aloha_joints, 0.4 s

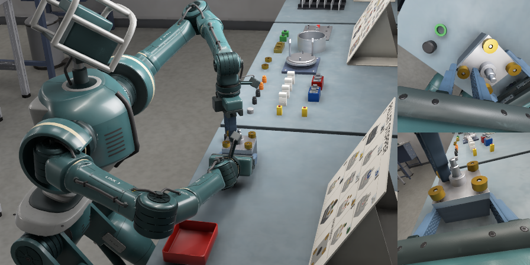R joints 83 25 -101 103 -34 13 -69, 398 143 26, -4 96 -29, 100 4 0, 84. L joints -49 129 60 123 113 -80 -87, 365 203 71, 0 0 -100, 50 -87 0, 28. Torso joints 279. Base. Camera 796 -1417 943, -27 84 -46, 96 27 -7
[-0.862, 2.251, 1.049, 2.142, 1.965, -1.402, -1.515, 0.26, 1.440, 0.432, -1.762, 1.802, -0.601, 0.224, -1.198, 0.76, 0.279, 0.000, 0.000, 0.000]

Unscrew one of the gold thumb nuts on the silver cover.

[-0.855, 2.253, 1.040, 2.145, 1.964, -1.396, -2.302, 0.26, 1.435, 0.433, -1.759, 1.802, -0.602, 0.224, -1.201, 0.67, 0.280, 0.000, 0.000, 0.000]
